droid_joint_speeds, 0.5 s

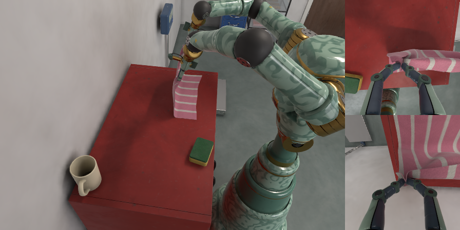R joints 104 63 -93 99 79 -84 -54, 452 -295 1087, 32 -11 -94, 2 99 -12, 0, tips 0 -1 95, 0 9 96. L joints 132 -1 -132 85 124 -46 157, 452 -67 1088, 31 -13 -94, -2 -99 13, 0, tips 0 3 98, 0 -8 97. Torso joints 433. Camera 369 668 1660, 10 -68 -73, -99 -15 1

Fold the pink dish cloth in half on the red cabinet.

[-0.28, -0.28, -0.11, -0.51, 0.08, 0.17, -0.20, 1.00, 0.000, 0.000, 0.000, 0.000, 0.000, 0.000, -0.60, -0.08, 0.10, -0.59, -0.05, -0.27, -0.30, 1.00, 0.000, 0.000, 0.000, 0.000, 0.000, 0.000, 0.001]
